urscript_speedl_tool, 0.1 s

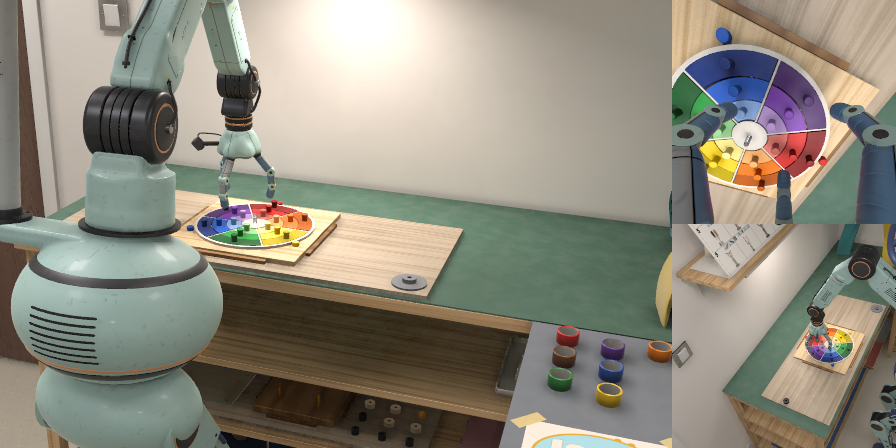R -201 654 1861, 0 100 1, 41 -1 91, 114, tips 0 -66 147, 56 33 147, -56 32 147. Base. Camera 734, 1 36 93, 100 -2 0

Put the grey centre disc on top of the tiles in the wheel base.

speedl(in_tool([-0.249, -0.070, 0.004, 0.00, 0.00, 0.00]), a=5)
rq_move(80)
set_thumb([0.000, 0.021, 0.001])
set_index([-0.032, -0.018, 0.002])
set_middle([0.023, -0.019, 0.002])
set_base([0.000, 0.000, 0.00])
